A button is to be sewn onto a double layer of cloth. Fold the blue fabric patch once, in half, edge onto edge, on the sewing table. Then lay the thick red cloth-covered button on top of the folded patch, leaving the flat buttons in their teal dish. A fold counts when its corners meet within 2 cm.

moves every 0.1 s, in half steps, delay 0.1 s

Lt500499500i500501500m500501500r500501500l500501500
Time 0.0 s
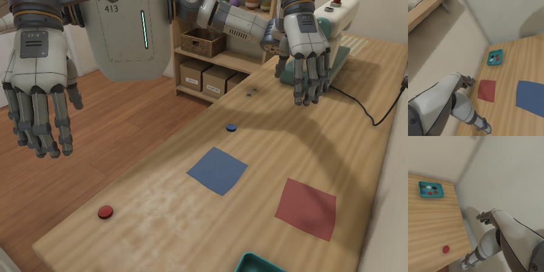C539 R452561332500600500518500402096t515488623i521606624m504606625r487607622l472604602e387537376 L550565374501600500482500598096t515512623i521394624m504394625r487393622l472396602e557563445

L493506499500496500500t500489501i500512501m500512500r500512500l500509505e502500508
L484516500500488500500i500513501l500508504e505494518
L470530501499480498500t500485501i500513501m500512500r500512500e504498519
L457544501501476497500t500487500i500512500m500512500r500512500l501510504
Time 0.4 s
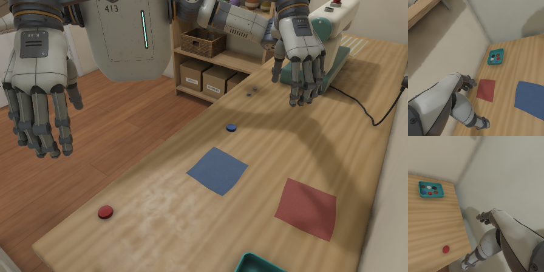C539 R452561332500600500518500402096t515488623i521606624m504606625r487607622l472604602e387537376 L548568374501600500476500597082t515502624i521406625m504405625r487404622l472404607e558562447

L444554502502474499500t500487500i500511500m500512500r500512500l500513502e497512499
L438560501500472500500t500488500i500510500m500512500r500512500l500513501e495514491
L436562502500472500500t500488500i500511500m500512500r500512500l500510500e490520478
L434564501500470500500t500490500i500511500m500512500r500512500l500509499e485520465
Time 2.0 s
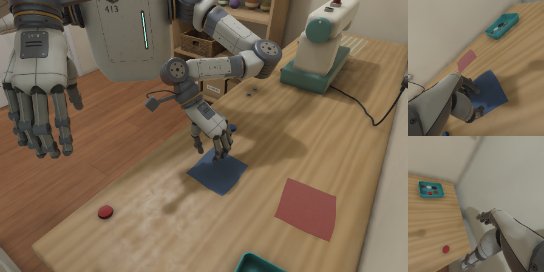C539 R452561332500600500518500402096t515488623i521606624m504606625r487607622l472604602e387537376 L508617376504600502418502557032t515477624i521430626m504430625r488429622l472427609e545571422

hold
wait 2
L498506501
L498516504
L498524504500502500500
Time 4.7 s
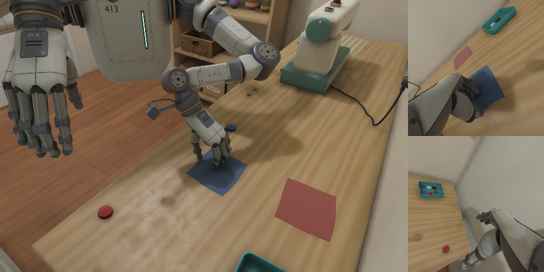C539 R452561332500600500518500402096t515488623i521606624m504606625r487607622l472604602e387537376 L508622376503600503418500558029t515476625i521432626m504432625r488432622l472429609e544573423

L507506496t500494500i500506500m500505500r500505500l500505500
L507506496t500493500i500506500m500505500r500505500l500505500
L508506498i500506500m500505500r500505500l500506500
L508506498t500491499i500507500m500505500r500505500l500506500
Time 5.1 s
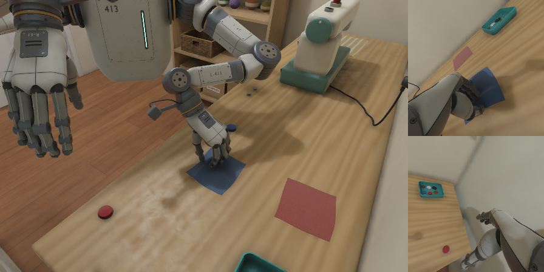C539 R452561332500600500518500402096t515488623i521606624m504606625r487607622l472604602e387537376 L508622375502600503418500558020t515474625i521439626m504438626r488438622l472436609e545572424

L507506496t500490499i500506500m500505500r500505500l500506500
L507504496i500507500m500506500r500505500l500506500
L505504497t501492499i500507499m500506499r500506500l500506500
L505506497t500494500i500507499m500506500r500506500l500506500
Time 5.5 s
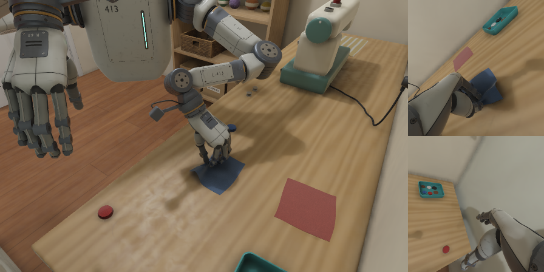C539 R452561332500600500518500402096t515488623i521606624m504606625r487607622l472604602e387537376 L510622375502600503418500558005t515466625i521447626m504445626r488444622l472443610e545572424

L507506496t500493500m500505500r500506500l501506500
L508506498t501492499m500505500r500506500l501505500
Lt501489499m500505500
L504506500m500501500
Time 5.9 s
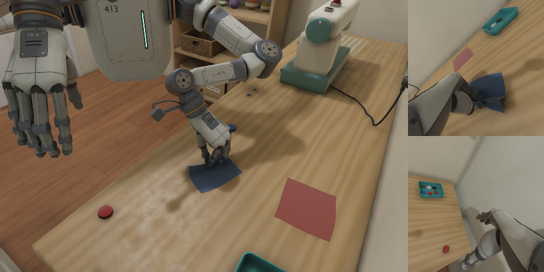C539 R452561332500600500518500402096t515488623i521606624m504606625r487607622l472604602e387537376 L511622374502600503418500558000t514465626i521452625m504451626r487451622l472450610e546572424

Lt502488497i500504499m500501499
Lt502486495i499505498m500502498
Lt502485496m500504499
hold
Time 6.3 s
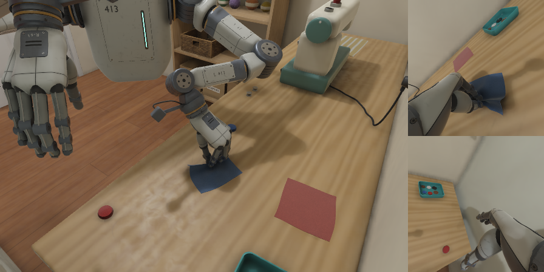C539 R452561332500600500518500402096t515488623i521606624m504606625r487607622l472604602e387537376 L511622374502600503418500558000t514464626i521451625m504452625r487453622l473451610e546572424

hold
Li500506498
hold
L501500502
L503492501
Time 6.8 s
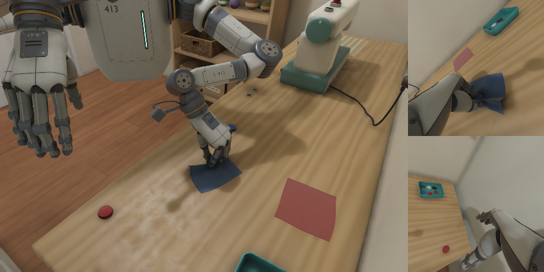C539 R452561332500600500518500402096t515488623i521606624m504606625r487607622l472604602e387537376 L511622374502600503418500558000t514463626i522451625m504452626r487453622l473451610e546572424

L504482500
L507472496
L511468491
L513470490
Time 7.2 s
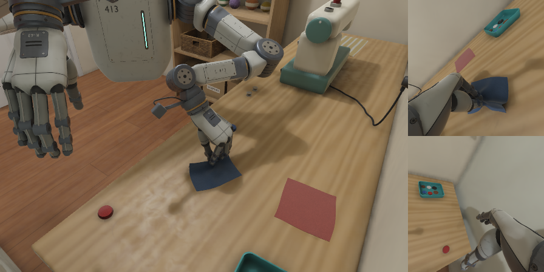C539 R452561332500600500518500402096t515488623i521606624m504606625r487607622l472604602e387537376 L512619374503600503418500558000t514462626i522451625m503452627r487453622l473451610e546570424

L507482496
hold
hold
hold
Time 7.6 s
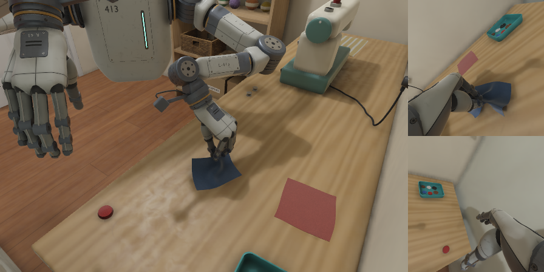C539 R452561332500600500518500402096t515488623i521606624m504606625r487607622l472604602e387537376 L513615372503600503418500558000t514462626i522451625m503452627r487453622l473451610e547568424

hold
L499500498
L501492493502500503500
L500482488501500506500
L501486486501500506500
L501496486501500506500
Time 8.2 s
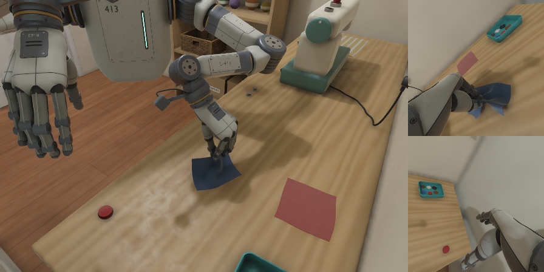C539 R452561332500600500518500402096t515488623i521606624m504606625r487607622l472604602e387537376 L513613371500600504418498558000t514462626i522451625m503452627r487453622l473451610e547568424

L501504486502500508500
L499510487502500508500
L500518488501500506500
L501522490501500506500
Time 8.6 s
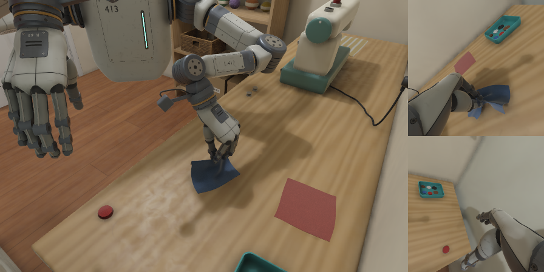C539 R452561332500600500518500402096t515488623i521606624m504606625r487607622l472604602e387537376 L513613368495600505418493557000t514462626i522451625m503452627r487453622l473451610e547567424

L501524495
L501522497
L499516498
L499512498
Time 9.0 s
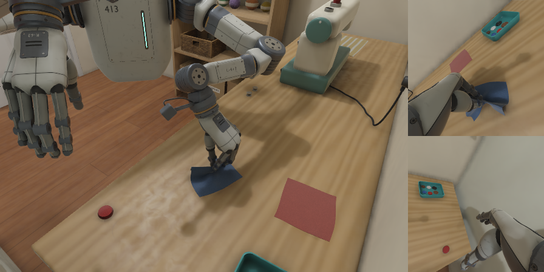C539 R452561332500600500518500402096t515488623i521606624m504606625r487607622l472604602e387537376 L513618367492600506419490557000t514462626i522451625m503452627r487453622l473451610e547569424

hold
L500502500
hold
hold
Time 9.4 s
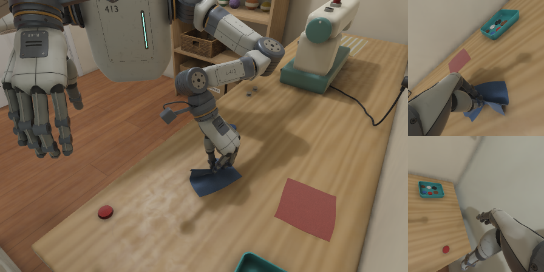C539 R452561332500600500518500402096t515488623i521606624m504606625r487607622l472604602e387537376 L513620367492600506419490557000t514462626i522451625m503452627r487453622l473451610e547570424

hold
L499498494
L498498488
L497498483e495492487
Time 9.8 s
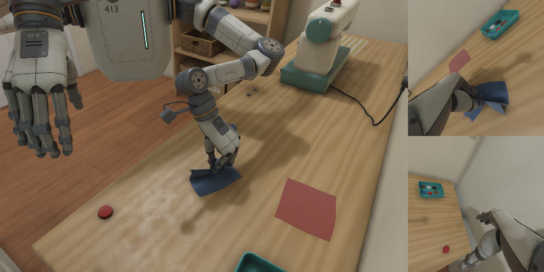C539 R452561332500600500518500402096t515488623i521606624m504606625r487607622l472604602e387537376 L513620366492600506419490557000t514462626i522451625m503452627r487453622l473451610e546570424

L498500485
hold
hold
hold
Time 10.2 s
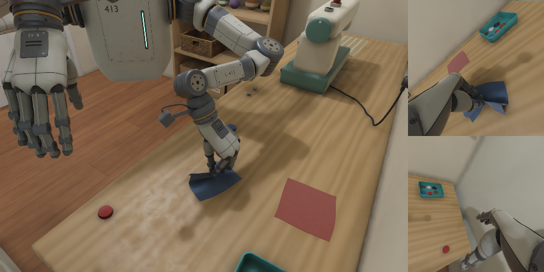C539 R452561332500600500518500402096t515488623i521606624m504606625r487607622l472604602e387537376 L513619363492600506419490557000t514462626i522451625m503452627r487453622l473451610e545569422

L500500500
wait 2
Lt502489497i499503499m501501499r500498500l499498500
Lt501499499i500491502m500491500r500493500l498491501
Lt501510499i499485502m500485500r499483500l498481501
Lt501514498i499482500m500483499r500482500l499480500
Lt501515499i500484500m500489499l501486499
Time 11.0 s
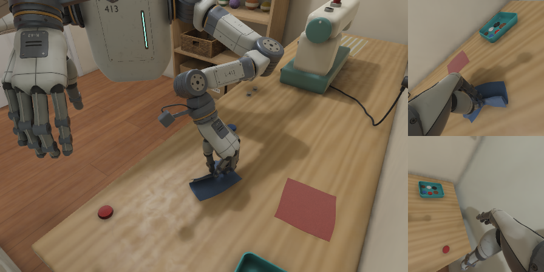C539 R452561332500600500518500402096t515488623i521606624m504606625r487607622l472604602e387537376 L513619363492600506419490557008t515465626i521444627m504441626r487442622l470438611e545569422

Lt500508499i500489498m500491499r501491500
Li500495499l502497499
Li500498499
hold
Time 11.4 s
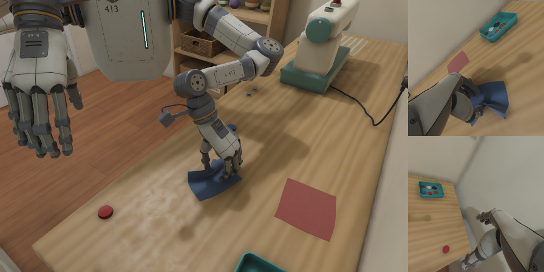C539 R452561332500600500518500402096t515488623i521606624m504606625r487607622l472604602e387537376 L513619363492600506419490557031t515476624i521430626m504430625r488430622l472428609e545569422

hold
L498498501
hold
L498494504
L498490504
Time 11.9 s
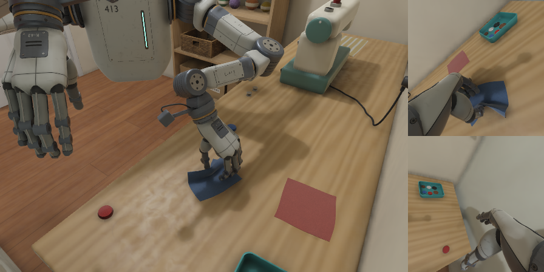C539 R452561332500600500518500402096t515488623i521606624m504606625r487607622l472604602e387537376 L513619363492600506419490557032t515477624i521429625m504429625r488430622l473427609e545569422

L498482504
L498474504
L499468505
L498468504
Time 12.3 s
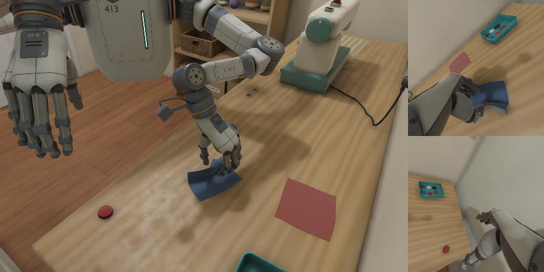C539 R452561332500600500518500402096t515488623i521606624m504606625r487607622l472604602e387537376 L512615364492600506419490557032t515477624i521429625m504429625r488430622l473427609e546568422

L498476504
L498488501
hold
L500500500
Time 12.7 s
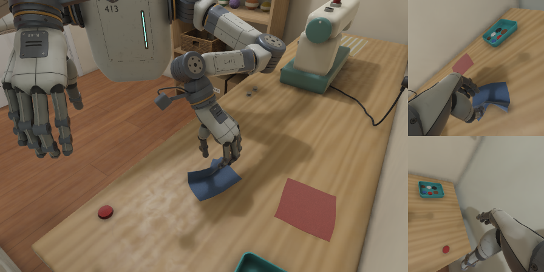C539 R452561332500600500518500402096t515488623i521606624m504606625r487607622l472604602e387537376 L512610365492600506419490557032t515477624i521429625m504429625r488430622l473427609e546566421

hold
L497498502498504497500
L491496505492512491500
L483496510485518486500
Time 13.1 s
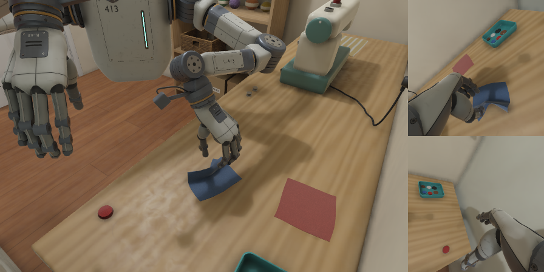C539 R452561332500600500518500402096t515488623i521606624m504606625r487607622l472604602e387537376 L511610365494600505420493559032t515477624i521429625m504429625r488430622l473427609e546566421

L477498513481522483500
L476498514480526481500
L477500513481526479500
L484502512482524480500
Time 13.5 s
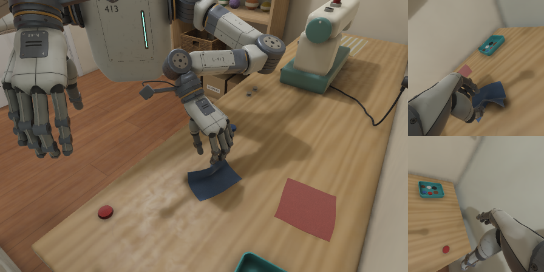C539 R452561332500600500518500402096t515488623i521606624m504606625r487607622l472604602e387537376 L507609367507599491432512573032t515477624i521429625m504429625r488430622l473427609e546567422

L487502510484520484500
L491502505489514488500
hold
L498500501
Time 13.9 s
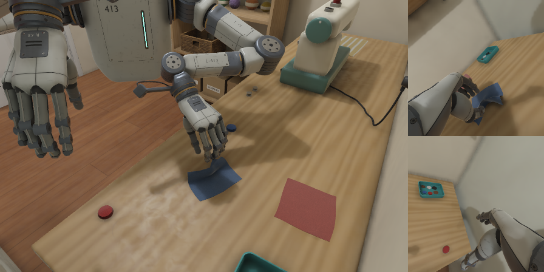C539 R452561332500600500518500402096t515488623i521606624m504606625r487607622l472604602e387537376 L505610369516597479444526579032t515477624i521429625m504429625r488430622l473427609e546568423

hold
L500500500
L504500495504502502500t500512500i500489500m500489500r500489500l500488500
L508502491509502508500i500488500m500488500
L516502484516502512500r500490500l500491500
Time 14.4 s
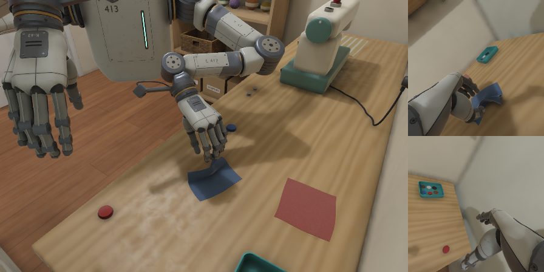C539 R452561332500600500518500402096t515488623i521606624m504606625r487607622l472604602e387537376 L505610368515597480444525579036t515479624i521427626m504427625r488428622l473425609e547568423

L523504480521502513500l500497500
L527508475525502516500e514474508
L528516472526502517500
L523522475523502517500
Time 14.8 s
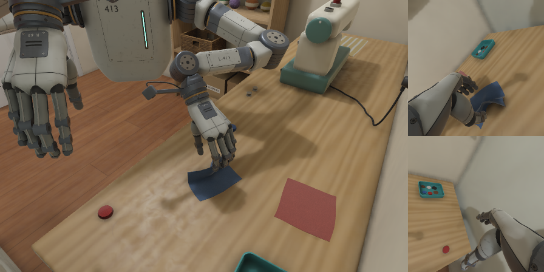C539 R452561332500600500518500402096t515488623i521606624m504606625r487607622l472604602e387537376 L509611365505600495444507582056t515488624i521418625m504418625r488418622l472415609e549564425

L514526485521502516500
L507526492517502513500
L503524498512502509500
L500520500
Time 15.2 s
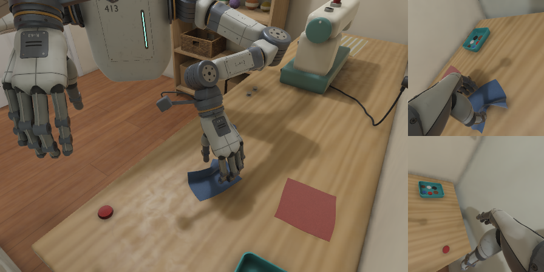C539 R452561332500600500518500402096t515488623i521606624m504606625r487607622l472604602e387537376 L512616362494599511445487582056t515489624i521418625m504417625r488418622l472415609e550563426

L500514500
L500510500500500500500
hold
hold
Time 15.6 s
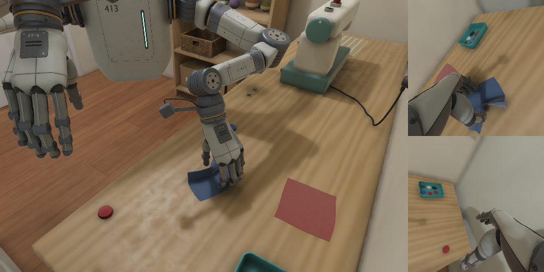C539 R452561332500600500518500402096t515488623i521606624m504606625r487607622l472604602e387537376 L512620362492599514446484582056t515489624i521418625m504417625r488418622l472415609e550564426

hold
L500500500
L500502500
L498504501
L498506501
hold
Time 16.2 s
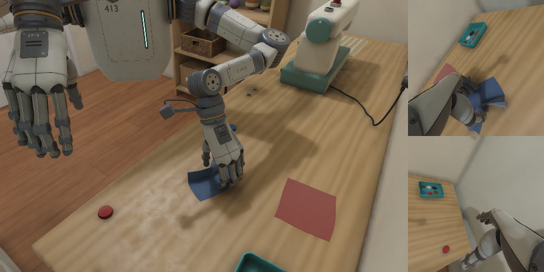C539 R452561332500600500518500402096t515488623i521606624m504606625r487607622l472604602e387537376 L512620362492599514446484582056t515489624i521418625m504417625r488418622l472415609e549564426

L500502500
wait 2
L500502500
L500504500
L500504500
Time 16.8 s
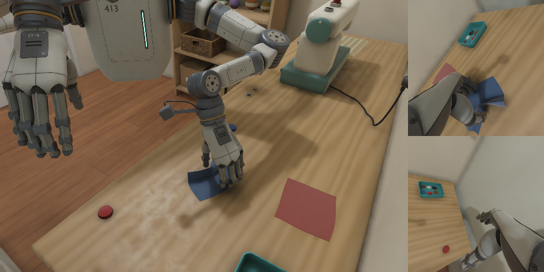C539 R452561332500600500518500402096t515488623i521606624m504606625r487607622l472604602e387537376 L512621362492599514446484582056t515489624i521418625m504417625r488418622l472415609e549565426

L500504500
L499506503
hold
hold
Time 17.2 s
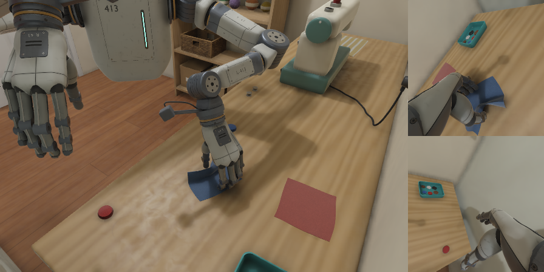C539 R452561332500600500518500402096t515488623i521606624m504606625r487607622l472604602e387537376 L512621362492599513446485582056t515489624i521418625m504418625r488418622l472415609e549565426

hold
Lt500487500i500512500m500512500r500512500l500511500
L500506500
Lt500488500i500512500m500512500r500512499l500511500
Lt500490500i500512500m500511500r500506499l500511500
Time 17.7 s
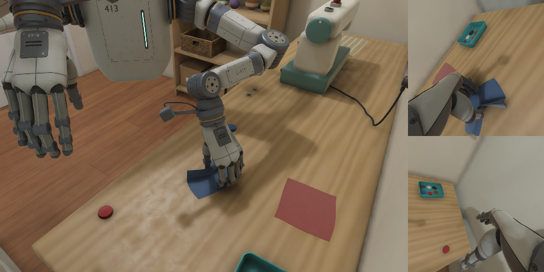C539 R452561332500600500518500402096t515488623i521606624m504606625r487607622l472604602e387537376 L512622362492599513446485582035t515478625i521428625m504428625r488428622l472425609e549565426

Lt500496499i500503500m500501500r500505500l500507500
Lt502483495i500509497m501505498r500506500l500507500
L500504500t503472490i500514495m501508497r500508500l500506500
Lt503473490i499515495m500510497
